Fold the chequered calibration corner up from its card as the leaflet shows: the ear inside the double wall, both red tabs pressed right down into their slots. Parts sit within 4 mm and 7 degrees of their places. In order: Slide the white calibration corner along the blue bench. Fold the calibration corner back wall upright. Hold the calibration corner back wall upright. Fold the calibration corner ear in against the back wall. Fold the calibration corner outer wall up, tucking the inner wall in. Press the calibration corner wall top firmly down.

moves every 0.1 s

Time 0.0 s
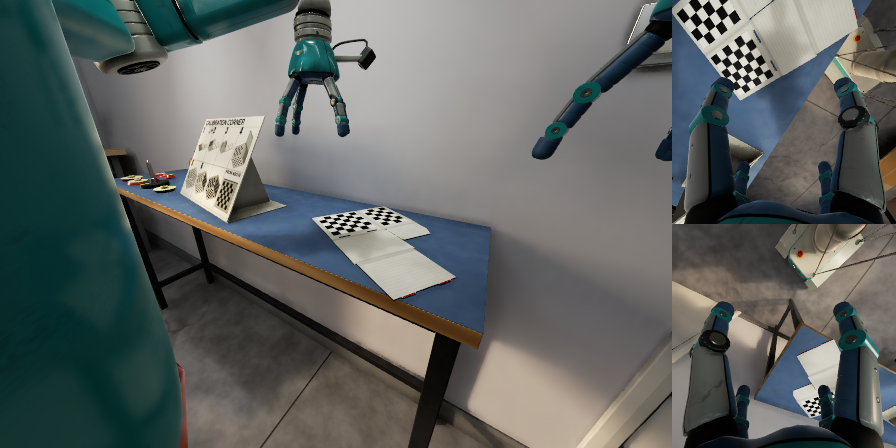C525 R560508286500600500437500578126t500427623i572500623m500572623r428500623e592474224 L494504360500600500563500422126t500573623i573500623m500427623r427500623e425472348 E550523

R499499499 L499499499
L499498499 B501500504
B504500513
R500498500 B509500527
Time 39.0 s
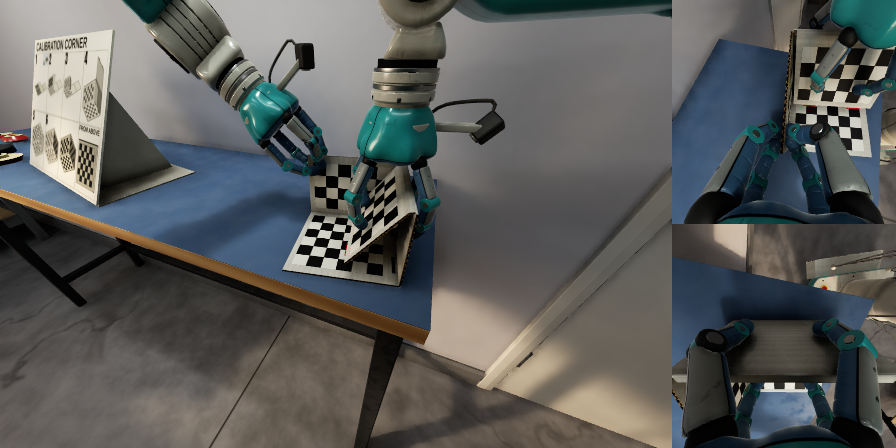C537 R519543309500600500417501444075t500450624i548500624m500539623r461500623e588485288 L495535333568573495544455422000t500508621i506500622m500494621r491500622e430443296 E503536

R503499499 Lt503487492i470492473m502538452r530492475
R503499499 Lt503487492i470492473m502538452r530492475
R503499499 Lt503487492i470492473m502538452r530492475
Lt503487492i470492474m502538452r530492475
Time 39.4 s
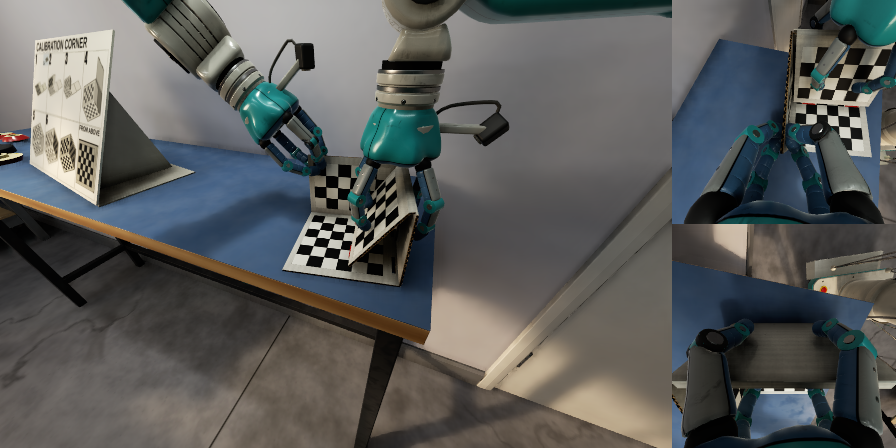C537 R519543309500600500417501444075t500450624i548500624m500538623r462500623e589485288 L495535333568573495544455422000t500508621i506500622m500494621r491500622e430443296 E503536

R502499500 Lt503487492i470492473m502538452r530492475
R503500500 Lt503487492i470492473m502538452r530492475
R503500499 Lt503487492i470492473m502538452r530492475
R503500499 Lt503487492i470492473m502538452r530492475
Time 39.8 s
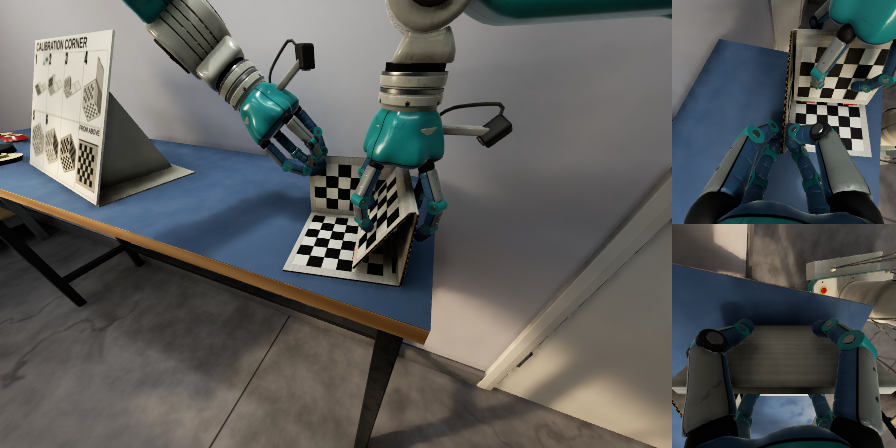C537 R520543309500600500417501444075t500450624i548500624m500538623r462500623e589486288 L495535333568573495544455422000t500508621i506500622m500494621r491500622e430443296 E503536

R503499499 Lt503487492i470492473m502538452r530492475
R503499499 Lt503487492i470492473m502538452r530491475
R502499499t500508499i492500499m500491499r510500499 Lt503487492i470492473m502538452r530491475
R502500499 Lt503487492i470492473m502538452r530491475
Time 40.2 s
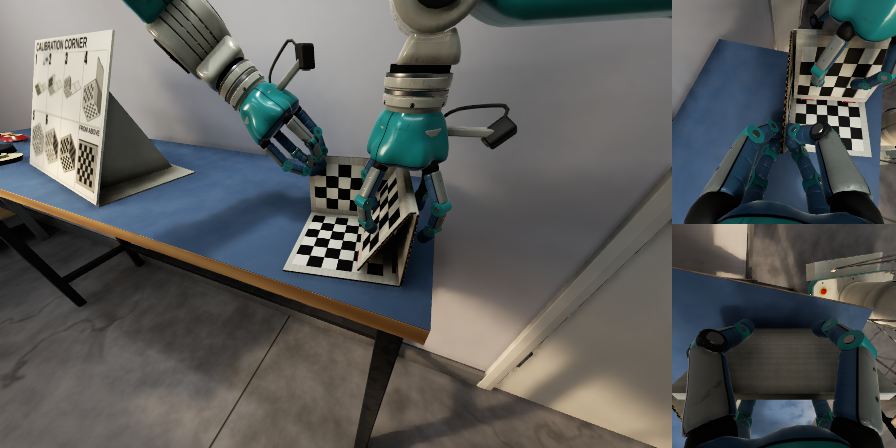C537 R521544309501600500417501444072t500452624i546500623m500537623r463500623e590486288 L495535333568573495544455422000t500508621i506500622m500494621r491500622e430443296 E503536

R502500499t500507499i493500499m500491498r510500498 Lt503487492i470492473m502538452r530491475
R502500500t500507499i493500499m500491498r511500498 Lt503487492i470492473m502538452r530491475
R503500500t500507499i493500499m500491498r511500498 Lt503487492i470492473m502538452r530491475
R503499499t500507499i491500499m500490498r511500498 Lt503487492i470492473m502538452r530491475
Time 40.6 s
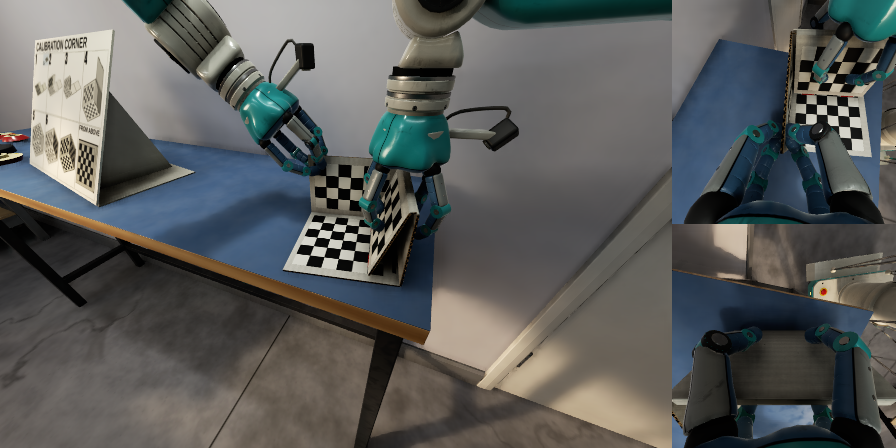C537 R522544309501600500417501444052t500462622i537500622m500528621r473500621e591486287 L496535333568573495544455422000t500508621i506500622m500494621r491500622e430443296 E503536

R502499499t500507500i491500499m500490499r512500498 Lt503487492i470492473m502538452r530491475
R503500499t500506500i492500499m500490498r512500497 Lt503487492i470492473m502538452r530491475
Rt500505499i493500499m500490497r512500496 Lt503487492i470492473m502538452r530491475
Rt500504498i494500498m500490496r512500495 Lt503487492i469492473m502538452r530491475
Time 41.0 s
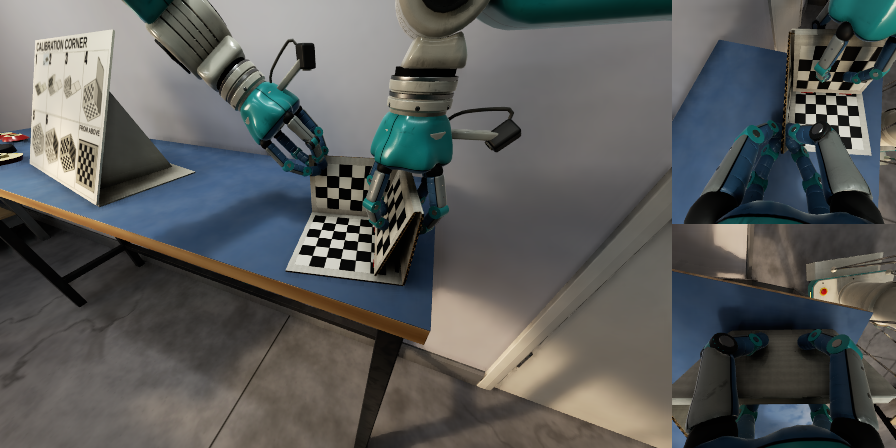C537 R522544308500600501417500444039t500470622i528500621m500522621r477500622e592486287 L496535333568573495544455422000t500508621i506500622m500494621r491500622e430443296 E503536

Rt500509498i489500497m500485495r518500494 Lt503488492i469493473m502538452r530491475
R502501500t500508498i488500496m500484494r518500493 Lt503488492i469493473m502538452r530491475
Rt500507499i488500496m500484494r519500493 Lt503488492i469493473m502538452r530491475
Rt500507497i486500495m500483492r520500491 Lt503488493i469493473m502538452r530490475
Rt500508497i485500494m500482491r521500490 Lt503488493i469493473m502538452r530490475
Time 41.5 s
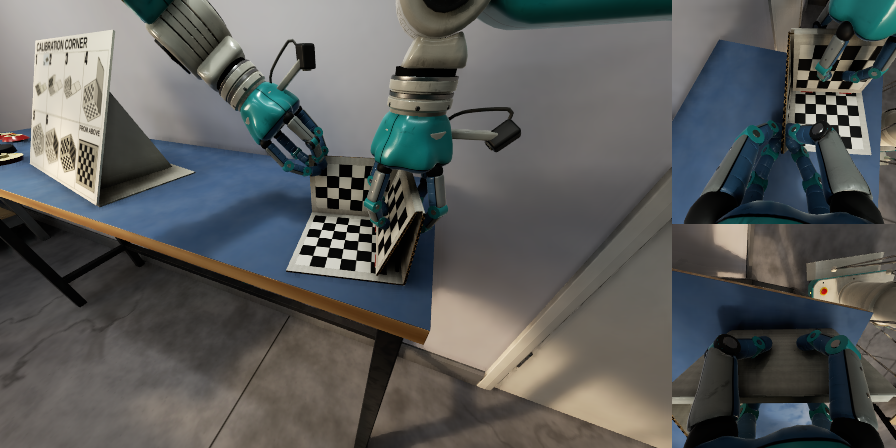C537 R522544309500600501417500444033t500474621i527500621m500520621r479500622e592486287 L496535333568573495544455422000t500508621i506500622m500494621r491500622e430443296 E503536

Rt500509497i484500494m500481491r522500489 Lt503488493i469493473m502538452r530490475
Rt500510496i483500493m500479489r523500488 Lt503488492i469493473m502538452r530490475
Ri482500493m500478489r524500488 Lt503488492i469493473m502538452r530490475
Rt500511496i481500492m500477488r525500487 Lt503488493i469493474m502538452r530490476
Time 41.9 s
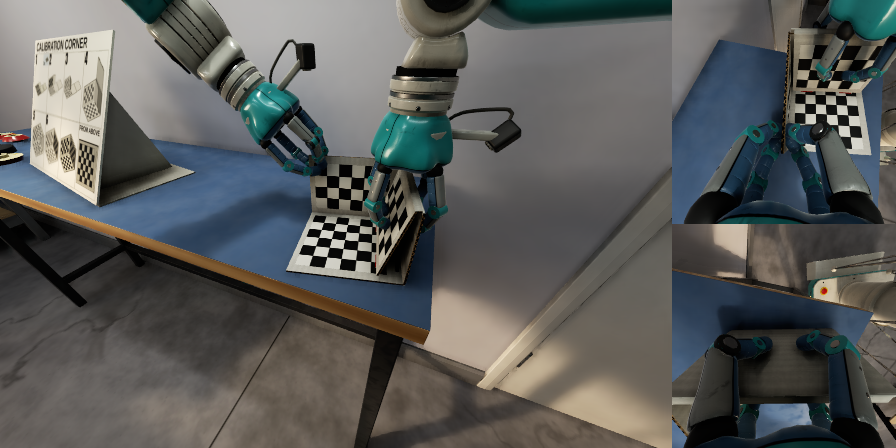C537 R522544309499600501417500444032t500474621i527500621m500520621r479500622e592486287 L496535333568573495544455422000t500508621i506500623m500494621r491500622e430443296 E503536

Rt500512495i479500491m500477487r526500485 Lt503488493i469493473m502538452r530490475
Rt500513494i478500490m500476486r527500484 Lt503488493i469493473m502538452r530490475
Lt503488493i469493473m502538452r530490475
Rt500514494i477500489m500478487 Lt503488493i469493473m502538452r530490475
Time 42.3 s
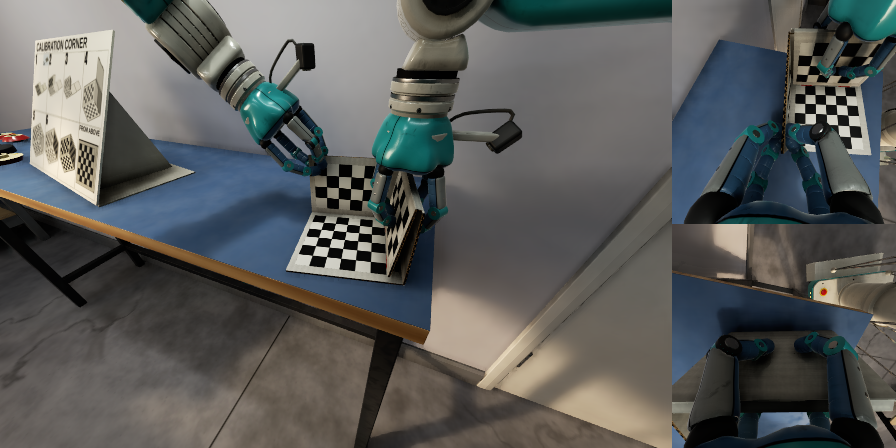C537 R523545308500600500417500444015t500479619i521500619m500508616r492500616e592486287 L496535333568573495544455422000t500508621i506500623m500494621r491500622e430443296 E503536

Rt500513494i477500488m500484490r518500489 Lt503488492i469493473m502538452r530490475
Rt500513495i479500489m500482490r519500489 Lt503488492i469493473m502538452r530490475
Rt500514494i477500488m500482489r520500488 Lt503488492i469493473m502538452r530490475
Rt500514493i476500486m500481487r521500486 Lt503488493i469493473m502538452r530490475
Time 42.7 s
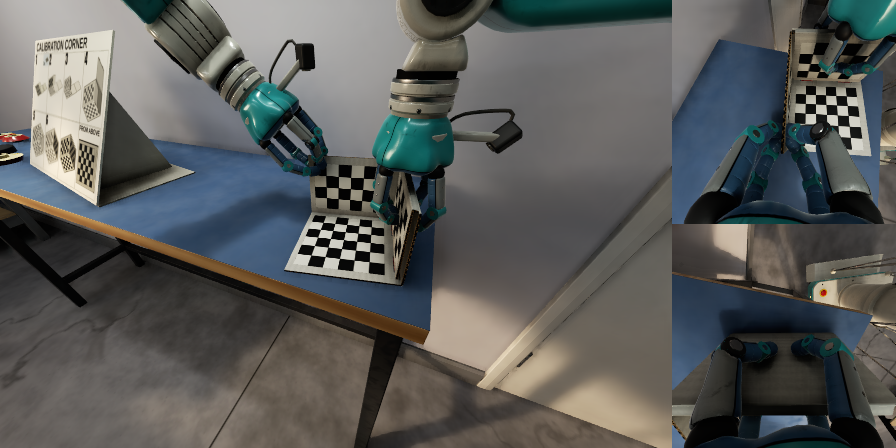C537 R523545308501600500417501444012t500481619i519500620m500507617r493500617e592486287 L496535333568573495544455422000t500508621i506500623m500494621r491500622e430443296 E503536

Rt500515491i475500484m500480484r522500483 Lt503488493i469493473m502538452r530489475
R501503501t500508496i486500493m500489493r512500492 L499504499t502494497i483498489m502525480r518494489
R502509501500500500500t500499500i499500500m500499500r501500500 L499503500t500500499i499500500m500501500r501500500
R503515502t500498500i501500500m500501500r499500500 L499502500t500501500i501500500m500499500r498500500
R503519502t500498500i503500500m500502500r498500500 L499501500t500502500i502500500m500498500r497500500
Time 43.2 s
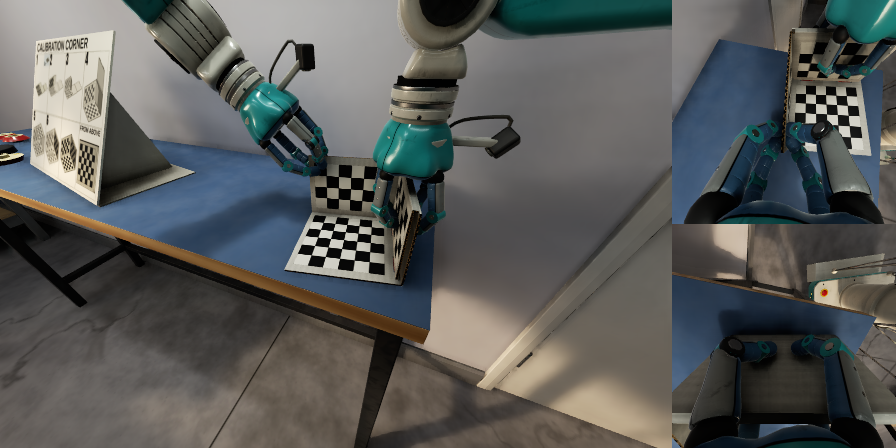C537 R523546309500600501417501444014t500481619i520500620m500508617r492500618e592488287 L495535333568573496544455422003t500510621i507500623m500493622r490500622e430443296 E503536

R502516501i502500500 L500500500t500503500i503500499m500497499r496500500
R501511499t500499500 Lt500509500i511500499m500490500r491500500
R501509499 Lt500520501i523500499m500478500r481500500
R501511499 Lm500479501r484500501
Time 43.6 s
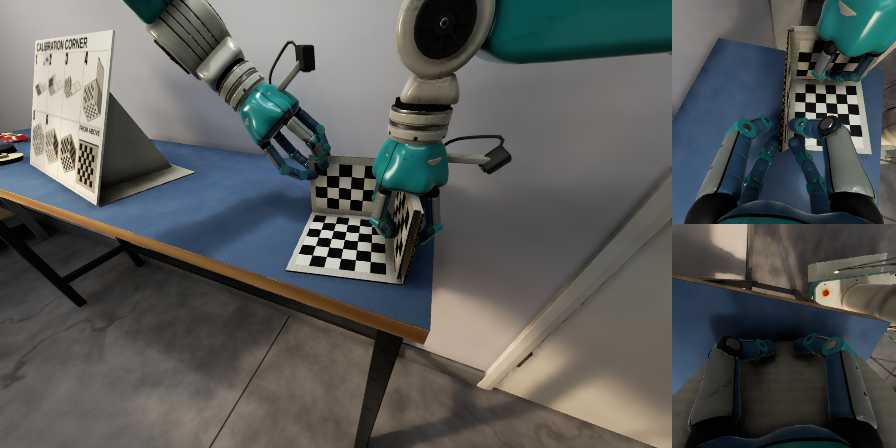C537 R523551309500600501417501444017t500479619i522500620m500509617r491500618e592490287 L495535333567574496544455422017t500516621i514500623m500486622r484500622e430443296 E503536

Lt500509501i512500500m500487501
Lt500502501
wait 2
Li500500501
hold
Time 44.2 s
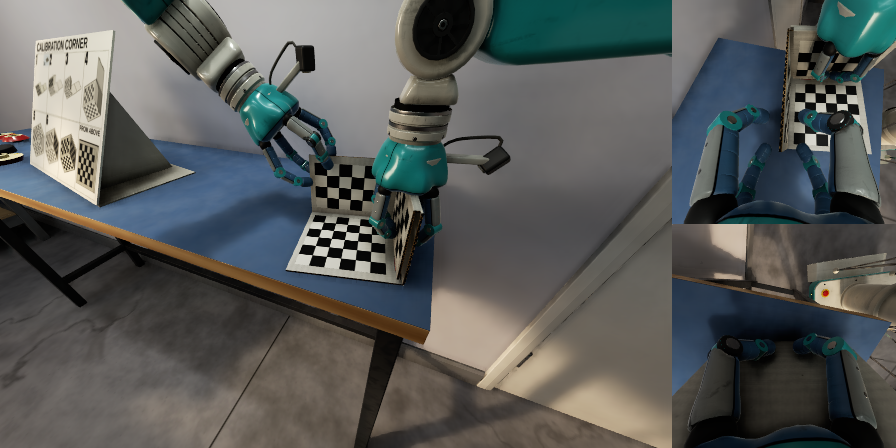C537 R523551309500600500417500444017t500478619i522500620m500509617r491500618e592490287 L495536333567574496544455422046t500530623i530500623m500470623r470500623e430443296 E503536

hold
R502501498t500489502i511500502m500516503r483500503 L495492501
R502489498t500482503i518500503m500523505r471500504 L489486502
R500473499t500486503i515500503m500522505r476500504 L487483501
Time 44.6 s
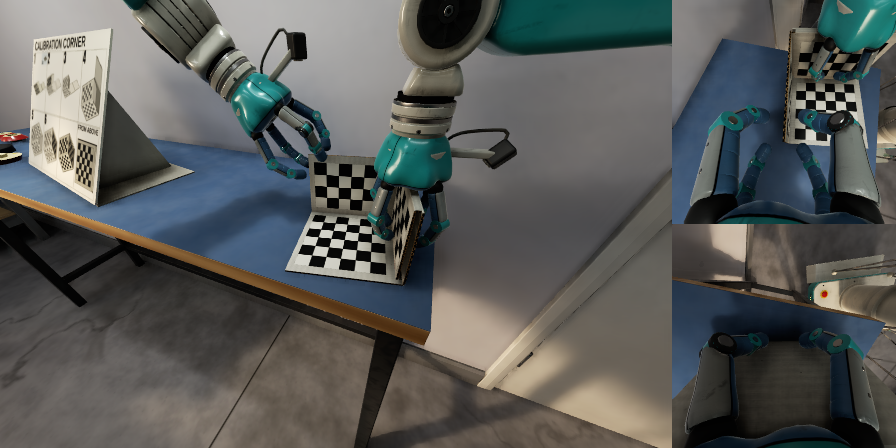C537 R524548309501600500417500444046t500466622i534500622m500525621r473500621e592489286 L492532333567574496544455422046t500530623i530500623m500470623r470500623e428441295 E503536

R499458500t500495502i506500501m500515503 L487483498
R499453499r495500501 L486483498
R500455498500499500500i499500500r498500501 L486485498
R502455496m500502500e503473502 L486485499
